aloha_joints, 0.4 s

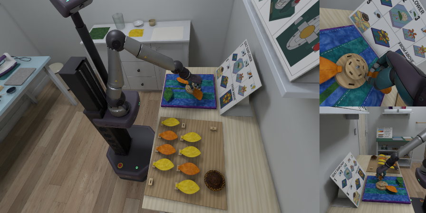R joints -45 20 -27 109 8 14 -4, 537 188 70, 7 -7 -99, 95 32 4, 4, tips 15 32 124, 16 59 125, 7 44 64, -10 42 57, -21 41 52. Torso joints 555. Base. Camera 514 -606 883, -18 60 -78, 98 16 -11
[-0.792, 0.348, -0.468, 1.896, 0.141, 0.247, -0.078, 0.04, 0.015, 0.032, 0.124, 0.016, 0.059, 0.125, 0.007, 0.044, 0.064, -0.010, 0.042, 0.057, -0.021, 0.041, 0.052, 0.555, 0.000, 0.000, 0.000]

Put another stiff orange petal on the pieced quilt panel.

[-0.798, 0.372, -0.473, 1.905, 0.138, 0.221, -0.066, 0.00, 0.016, 0.039, 0.122, 0.017, 0.053, 0.123, 0.007, 0.044, 0.064, -0.011, 0.043, 0.057, -0.021, 0.041, 0.052, 0.555, 0.000, 0.000, 0.000]
